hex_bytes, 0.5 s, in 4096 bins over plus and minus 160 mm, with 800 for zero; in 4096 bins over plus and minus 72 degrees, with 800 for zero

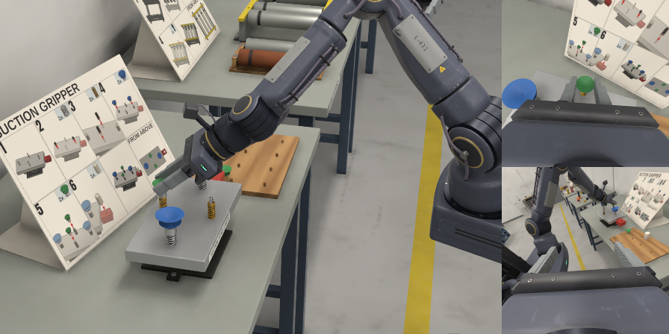R 353 631 1832, -43 27 -86, -85 20 49, 110. L -161 803 1361, -78 63 1, 0 -2 100, 32. Camera 951, 0 49 87, 100 -1 0

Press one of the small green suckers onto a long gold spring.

80080180180080080000081A81C810800800800D58
